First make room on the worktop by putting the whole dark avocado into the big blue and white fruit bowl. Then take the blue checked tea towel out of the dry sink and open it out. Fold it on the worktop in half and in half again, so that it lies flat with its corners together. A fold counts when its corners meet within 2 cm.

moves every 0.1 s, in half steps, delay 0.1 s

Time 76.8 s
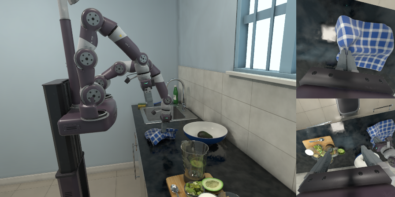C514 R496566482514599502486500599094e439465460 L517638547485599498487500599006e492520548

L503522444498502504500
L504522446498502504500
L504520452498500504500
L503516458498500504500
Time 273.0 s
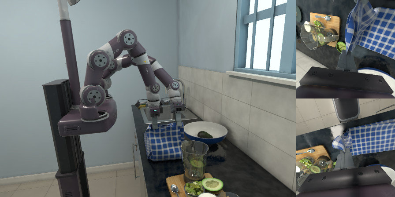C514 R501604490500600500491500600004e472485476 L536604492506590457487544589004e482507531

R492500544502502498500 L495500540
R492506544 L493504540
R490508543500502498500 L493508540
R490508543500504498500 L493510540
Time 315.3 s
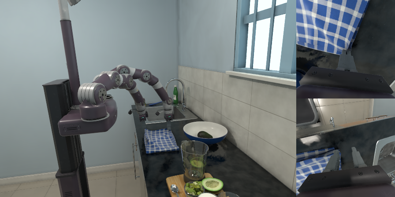C514 R480643595505595530485471594039e459541529 L531651589501600492489508599002e488540577

hold
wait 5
L496502496
L494506496
L494506496
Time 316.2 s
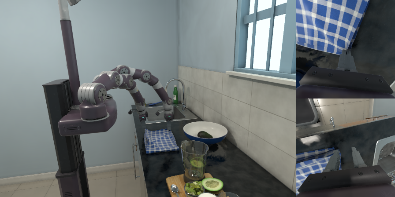C514 R480643595505595530485471594039e459541529 L531652589501600492489508599002e488540577

L494506498500500500521
L496504506504500500500
L497502516508500501530
L498502522508500501500
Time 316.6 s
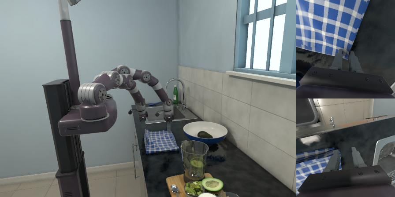C514 R480643595505595530485471594039e459541529 L530653590501600494489506599035e488541577

L496502524508500501503
L494500522508500501500
L492498519506500500500
R498498498 L494498522504500500500
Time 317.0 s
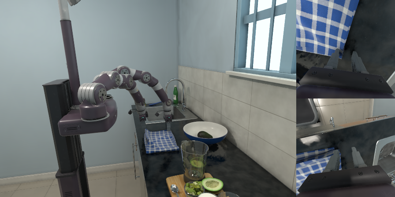C514 R480643595505595530485471595039e459541529 L529654595500600499489501599039e488542578

L494496522
L497496518
L499496514
L497494510
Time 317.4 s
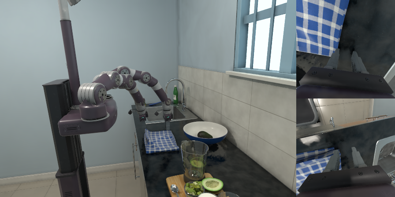C514 R480643595505595530485471594039e459541529 L529654600500600500489500599039e487543581

L496488506
L496480502
L496474500
L494474500
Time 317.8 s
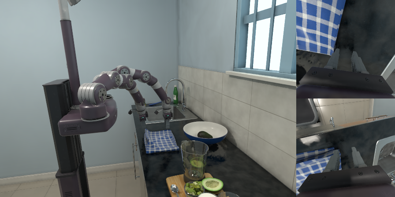C514 R480643595505595530485471595039e459541529 L528651602500600500489500599039e487541582

L494476500
L496482498
L496486498
hold
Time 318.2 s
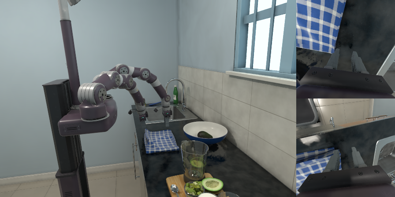C514 R480643595505595530485471594039e459541529 L528647602500600500489500599039e486537582

hold
hold
R501490484500500500505 L496490502500500500505
R502482470498500500500 L491482507500498500504
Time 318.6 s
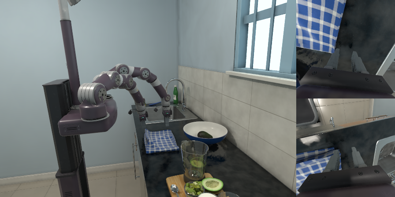C514 R480643594504595530485471595041e459541529 L527646602500600500489500599040e486536582

R504476454494500500500 L485474511
R505470440492500501503 L481466514500498500503
R506462426490500503500 L476460520
R507458412488500503503 L474458524500496500503
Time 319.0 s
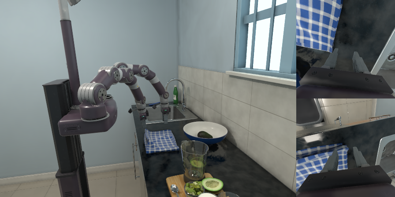C514 R482637584504596526485475596047e460532526 L524640605500600500488500599047e484531584

R510466406486502503500 L474462522
R510476404486502503500 L476466518500498502500
R510482403488500503500 L476472518
R508486404490500505503 L477476516502500500503
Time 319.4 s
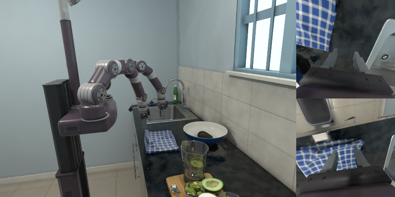C514 R484630564502598518486483597050e463518519 L519632611500600500486500599050e480523587

R508488404490500505500 L477478516
R508490404490500505500 L479478516
R508490402492500505500 L479480516
R508490398492500505504 L477482516500500502504
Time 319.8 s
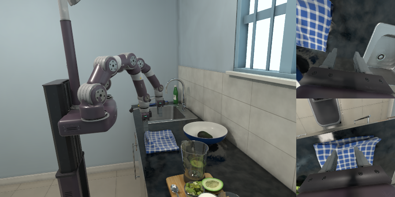C514 R486628543499599512486488598053e468510511 L515628615500600501486500599053e477518589

R510492399490500505500 L477484514
R512494399490500505500 L479484512500500500500
R510496401490500505500 L481486510
R506498400490500505500 L479488508
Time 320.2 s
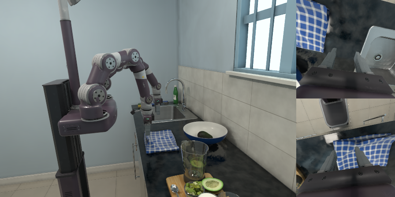C514 R489626522495600506486493599057e473505500 L510625618500600500486500599057e474515591

R505498412492500503500 L482492504
R504498424492500501503 L486496503500500500503
R505500442494500501500 L490496503
R504500456496500502500 L492496501
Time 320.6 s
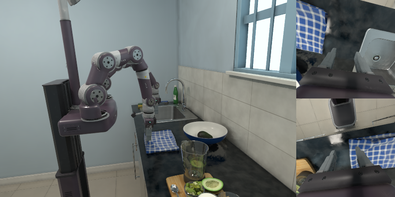C514 R491626504492600501486498599060e477503492 L507624620500600500486500599060e471513592

R502498476 L496498500
hold
R498500496498500500500
hold
